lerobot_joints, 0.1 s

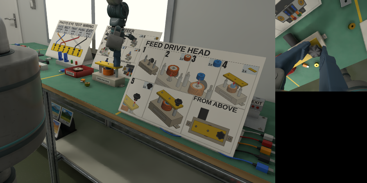R joints 0 47 100 -1 33 -132, 594 3 115, 0 -1 -100, -74 -68 0, 33. Torso joints 306. Base. Camera -149 -643 364, 77 53 -37, 59 -81 6
{"j1.pos": -0.4, "j2.pos": 47.1, "j3.pos": 100.1, "j4.pos": -0.6, "j5.pos": 32.6, "j6.pos": -131.6, "grip.pos": 37, "t1.pos": 306.4, "forward.pos": 0.0, "left.pos": 0.0, "turn_left.pos": 0.0}

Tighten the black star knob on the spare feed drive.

{"j1.pos": -0.6, "j2.pos": 46.7, "j3.pos": 100.7, "j4.pos": 0.0, "j5.pos": 32.2, "j6.pos": -119.2, "grip.pos": 31, "t1.pos": 306.4, "forward.pos": 0.0, "left.pos": 0.0, "turn_left.pos": 0.0}
